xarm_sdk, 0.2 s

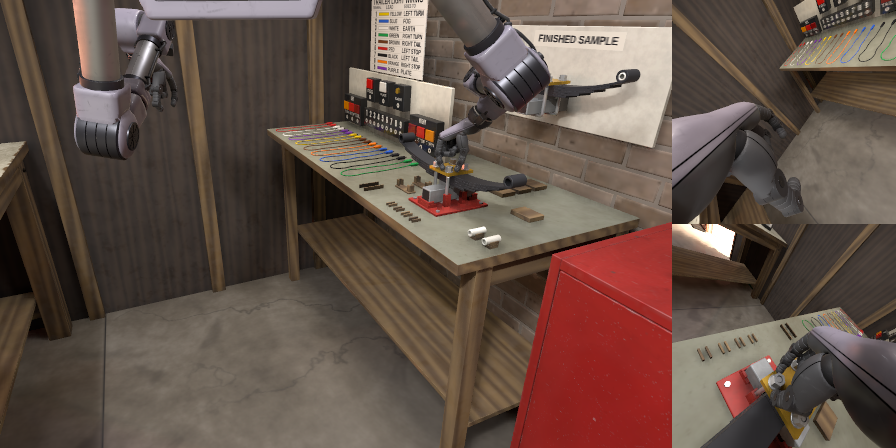R 417 -461 984, -1 0 -100, 63 78 -1, 12, tips 14 28 124, 22 65 125, 5 43 71, -11 40 64, -27 38 57. L 441 299 1143, 0 0 -100, -100 1 0, 38, tips 15 -10 115, 24 -82 117, 5 -43 74, -11 -40 66, -27 -38 59. Base. Camera -770 -140 1353, 91 -1 -41, -1 -100 -1
right.set_servo_cartesian([416.8, -461.0, 983.8, -179.5, -0.6, 141.0])
right.set_gripper_position(103)
right.move_thumb(14.4, 27.6, 124.2)
right.move_index(22.1, 65.3, 125.2)
right.move_middle(5.0, 43.2, 71.2)
right.move_ring(-11.3, 40.0, 64.1)
right.move_little(-27.1, 37.6, 57.3)
left.set_servo_cartesian([440.8, 299.4, 1143.2, -179.9, 0.1, -90.4])
left.set_gripper_position(335)
left.move_thumb(15.5, -10.0, 114.9)
left.move_index(24.0, -82.4, 116.7)
left.move_middle(5.0, -43.3, 73.9)
left.move_ring(-11.3, -40.1, 65.9)
left.move_little(-27.1, -37.9, 59.0)
base.move(0.0, 0.0, 0.0)

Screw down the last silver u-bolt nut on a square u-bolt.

right.set_servo_cartesian([418.1, -457.7, 985.4, -179.8, -1.2, 168.8])
right.set_gripper_position(44)
right.move_thumb(15.2, 32.0, 124.2)
right.move_index(22.1, 61.9, 125.2)
right.move_middle(5.0, 43.5, 73.7)
right.move_ring(-11.5, 39.7, 65.8)
right.move_little(-27.3, 37.3, 59.2)
left.set_servo_cartesian([441.0, 299.5, 1143.4, -179.9, 0.0, -90.4])
left.set_gripper_position(333)
left.move_thumb(15.5, -9.9, 114.9)
left.move_index(23.7, -82.4, 116.7)
left.move_middle(5.0, -43.1, 74.0)
left.move_ring(-11.4, -40.0, 65.9)
left.move_little(-27.4, -37.8, 58.8)
base.move(-0.1, -0.2, 0.0)
